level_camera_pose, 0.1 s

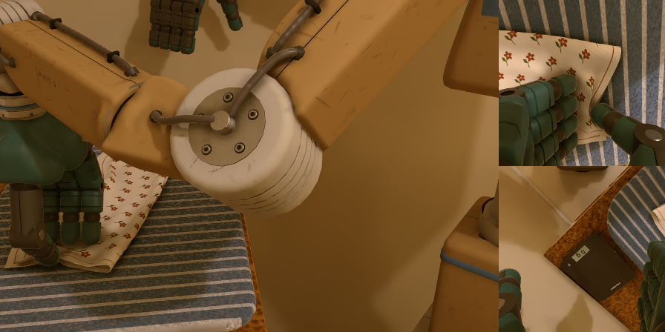R -93 249 1072, 0 100 0, -62 0 -78, 156, tips 0 -96 181, 43 93 184, 14 93 184, -14 93 184, -43 93 184. L -263 405 583, 0 100 1, -3 2 -100, 17, tips 0 25 180, 43 -17 184, 14 -17 184, -14 -17 184, -43 -17 184. Camera 515, -1 46 89, 100 1 0
R477562518500600500438500422156t500500500i500500500m500500500r500500500l500500500 L434601396500600501497502400017t500500500i500500500m500500500r500500500l500500500

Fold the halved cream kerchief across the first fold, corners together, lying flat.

L435603396501600502497502400008t500495500i500505500m500505500r500505500l500505500
